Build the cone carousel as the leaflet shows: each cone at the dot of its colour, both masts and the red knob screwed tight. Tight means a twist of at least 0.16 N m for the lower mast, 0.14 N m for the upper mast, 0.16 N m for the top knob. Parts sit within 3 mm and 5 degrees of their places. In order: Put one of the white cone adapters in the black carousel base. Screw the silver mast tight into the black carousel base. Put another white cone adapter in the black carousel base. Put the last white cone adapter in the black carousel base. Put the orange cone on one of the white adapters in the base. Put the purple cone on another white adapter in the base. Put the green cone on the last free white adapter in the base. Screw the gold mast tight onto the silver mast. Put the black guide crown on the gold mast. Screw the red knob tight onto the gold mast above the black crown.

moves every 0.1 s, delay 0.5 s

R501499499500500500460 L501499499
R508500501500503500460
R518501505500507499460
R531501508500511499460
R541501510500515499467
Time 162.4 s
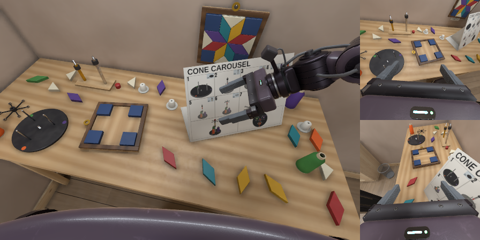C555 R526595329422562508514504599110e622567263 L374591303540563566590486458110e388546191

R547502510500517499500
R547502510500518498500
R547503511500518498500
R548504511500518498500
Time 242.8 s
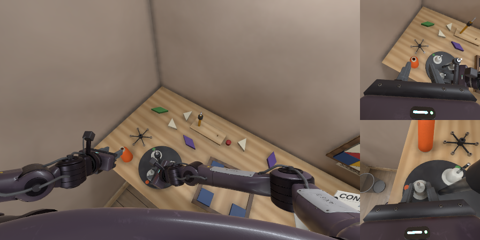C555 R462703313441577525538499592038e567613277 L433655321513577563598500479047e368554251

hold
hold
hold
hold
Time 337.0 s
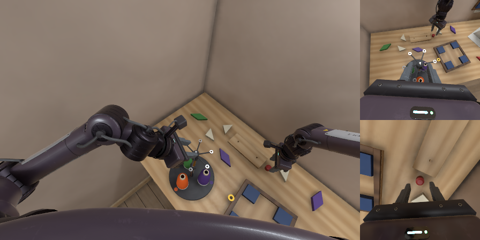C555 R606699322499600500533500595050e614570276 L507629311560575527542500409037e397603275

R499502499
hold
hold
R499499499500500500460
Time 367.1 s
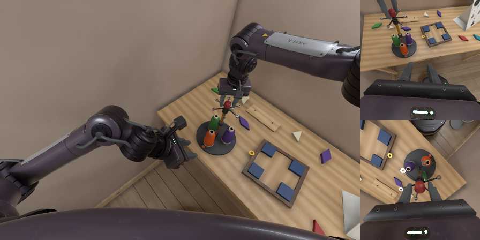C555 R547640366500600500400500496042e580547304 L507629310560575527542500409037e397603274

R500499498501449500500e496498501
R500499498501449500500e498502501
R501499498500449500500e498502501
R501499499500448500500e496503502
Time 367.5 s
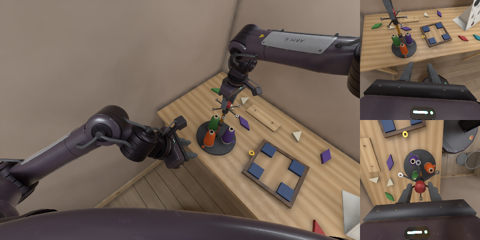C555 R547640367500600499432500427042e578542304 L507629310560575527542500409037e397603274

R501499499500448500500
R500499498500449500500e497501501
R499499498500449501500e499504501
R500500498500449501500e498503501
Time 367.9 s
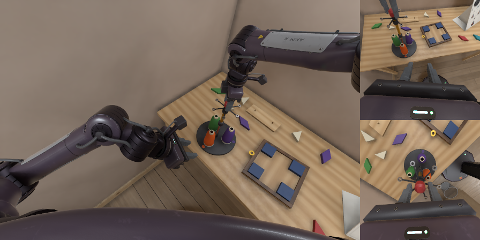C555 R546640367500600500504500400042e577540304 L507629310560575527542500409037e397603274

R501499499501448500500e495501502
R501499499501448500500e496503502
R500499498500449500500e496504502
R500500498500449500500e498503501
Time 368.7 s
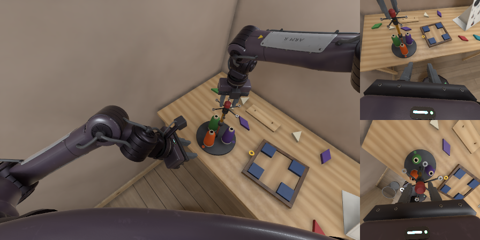C555 R546640366499600500600501504042e577540304 L507629310560575527542500409037e397603274

R500499499501449500500e496503502
R500499499501449500500
R500500498500448500500
R500499498500460500500
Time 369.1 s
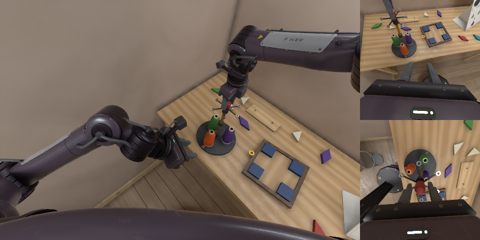C555 R546640366499600499568501573042e577540304 L507629310560575527542500409037e397603274

R500499498500481500500
hold
hold
R501499499500501500460
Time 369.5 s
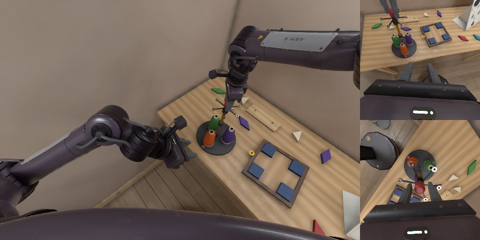C555 R546640366499600500506500600042e577539304 L507629310560575527542500409037e397603274

R500499498500500500460
R500499498500500500460
hold
R500499499500500500468
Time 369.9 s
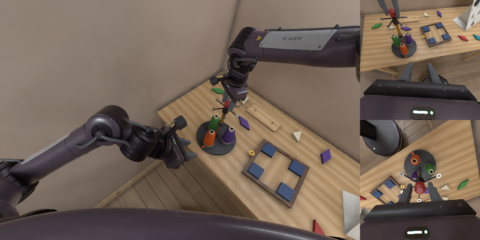C555 R547640366500600499470501595042e575536304 L507629310560575527542500409037e397603274

hold
R500499498500512500500
R500499498500533500500
R501499499500546500500
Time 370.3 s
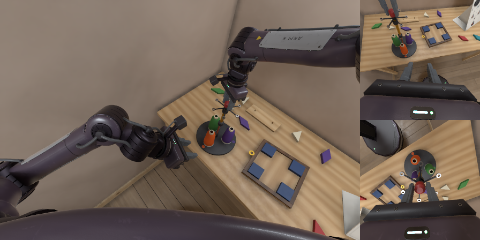C555 R547640366500600499470501595027e575536304 L507629310560575527542500409037e397603274

R501499499500550500500
R500499498500551500500
R500499498500551500500
R500499498500551500500
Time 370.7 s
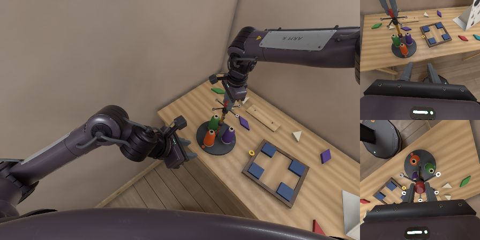C555 R546640366500600499484501599027e575537304 L507629310560575527542500409037e397603274

R500499498500551500500
R500499498500551500500
R500499498500551500500e497505501
R500499498499551500500e494501502 Le501500501
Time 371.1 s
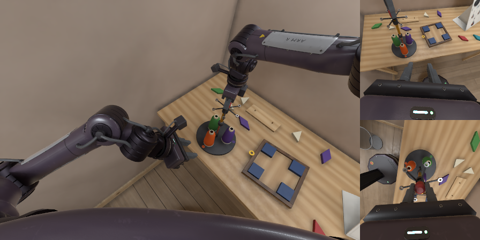C555 R546640366499600500548501588027e578542304 L507629310560575527542500409037e397603274

R500499498499551500500e496501502
R500499498500551500500e494499502
R499499498500551500500
R500499498500551500500e496502502
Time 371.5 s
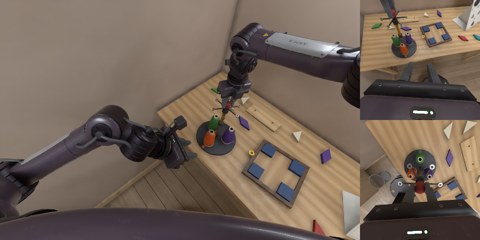C555 R546640366499600500598501519027e580547304 L507629310560575527542500409037e397603274

R500499498500551500500 Le501501502
R500500498499551500500e495501502
R500500498499552500500e495497502
R500500499500553500500
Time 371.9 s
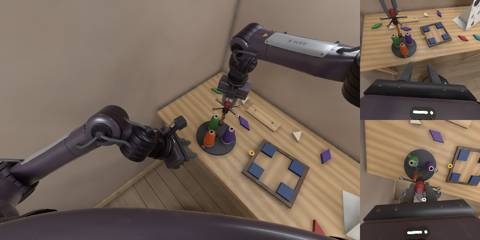C555 R546641367500600501584501445027e580547304 L507629310560575527542500409037e397603274

R500500498500553500500e496503501
R501500499500553500500e496499502
R501500498499553500500e494500502 Le501500501
R500499498499554500500e494501502
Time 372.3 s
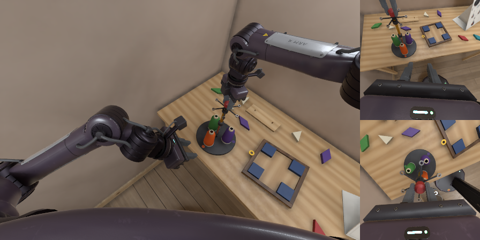C555 R546640367500600500523500403027e580548304 L507629310560575527542500409037e397603274

R500499498500553500500e495502501
R499499499500553500500e497500501
R500499498500553500500
R500499498499553500500e496504502
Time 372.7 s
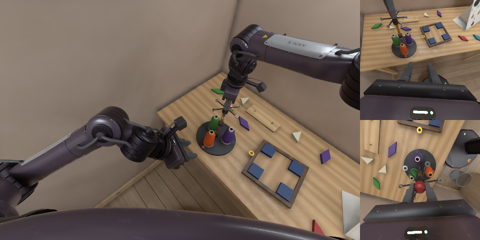C555 R547642367500600500449500414027e580549304 L507630310560575527542500409037e397603274

R500499498499553500500
R500499499500542500500e498504502
R501499499501522500500
hold
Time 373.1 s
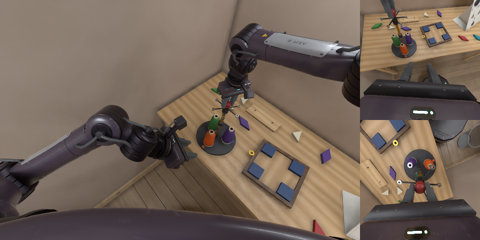C555 R547640366500600500403500475027e580546304 L507629310560575527542500409037e397602274

R500499499500502500500
hold
hold
R500499498500502500515
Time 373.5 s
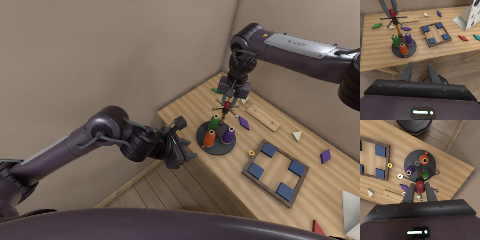C555 R547641366500600499408500538027e580549304 L507630310560575527542500409037e397603274

hold
R500499498500501500500
hold
hold
hold
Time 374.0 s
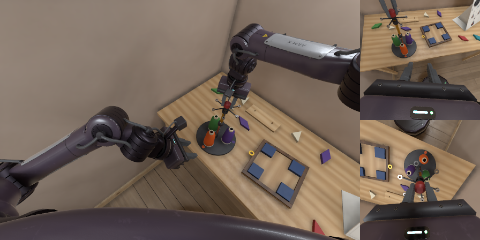C555 R547641366500600499408500540027e580549304 L507630310560575527542500409037e397603274

hold
hold
R501499498
hold
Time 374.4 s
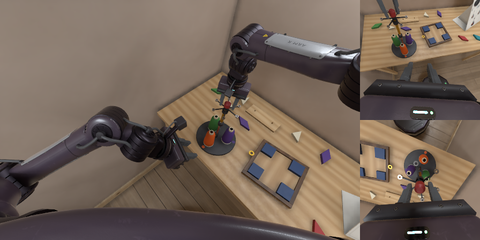C555 R547641366500600499409500540042e580549304 L507630310560575527542500409037e397603274

hold
R500489498 L500500499500500500540
R500478497501499500500 L500500499500500500540
R501468492505492500500e516479491 L500499498500500500540
R501465484510484500540e529470482 L500499498500500500540
R502471473514478498540 L501499498500500500540
R502479463516474497540 L501499498500500500540
R502487459516473495540 L501499498501500500535
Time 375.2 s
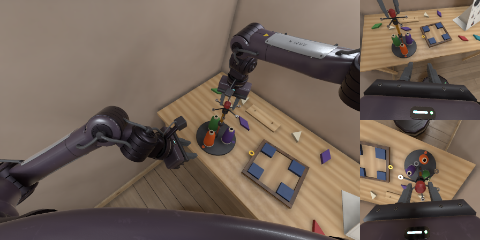C555 R547639366500600499409501541042e580548304 L507630310560575527542500409037e397603274

R501492459516473494540
R501495460516475492540e530498468
R501497462515477491530e524500471
R500498468512481492500e518503477
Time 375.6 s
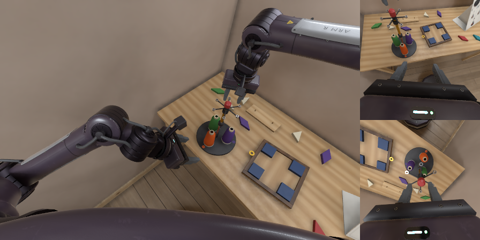C555 R548626360500599513402498520042e594537295 L507629310560575527542499409075e397603274

R500499476509486494500e513505483
R500499487505493497500
R500500496501498499500
L499500500
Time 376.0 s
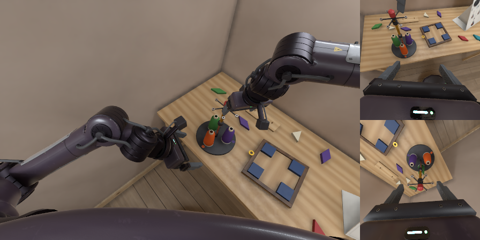C555 R548621343499593538402507481095e610535281 L507629310560575528542500409110e396603274

hold
hold
hold
R499498498 L500499497
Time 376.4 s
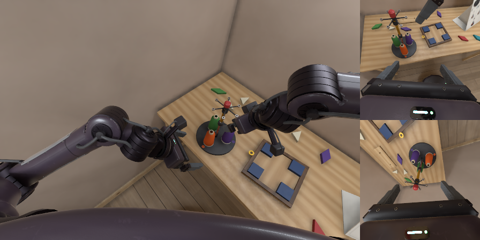C555 R549621334498587550409519462110e616537273 L507629311560575528542500409110e397603275

L500499496
hold
hold
hold
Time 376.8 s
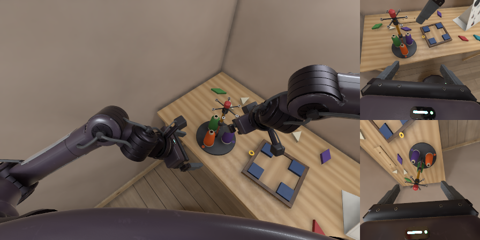C555 R549621333498587550410519462110e616537273 L507629311560575528542500409110e397603274

hold
R499499498 L500499499
hold
hold
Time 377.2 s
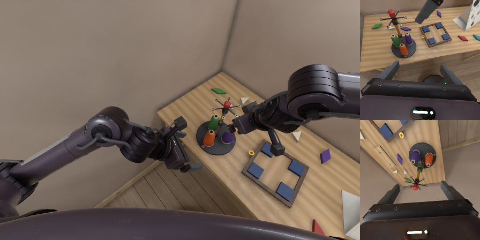C555 R549621333498587550410519462110e616537273 L507629310560575528542500409110e397603274

hold
hold
hold
hold
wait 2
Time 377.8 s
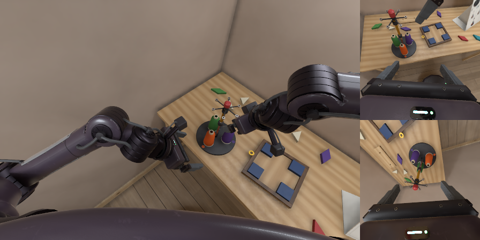C555 R549621333498587550410519462110e616537273 L507629310560575528542500409110e397603274

hold
hold
hold
hold
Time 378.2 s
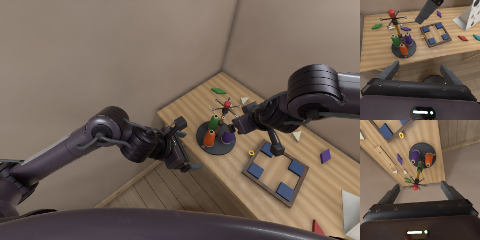C555 R549621333498587550410519462110e616537273 L507629310560575528542500409110e397603274

hold
hold
hold
hold
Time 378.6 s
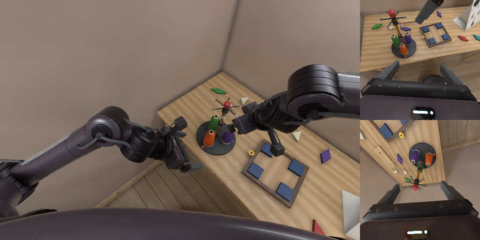C555 R549621333498587550410519462110e616537273 L507629310560575528542500409110e397603274

done
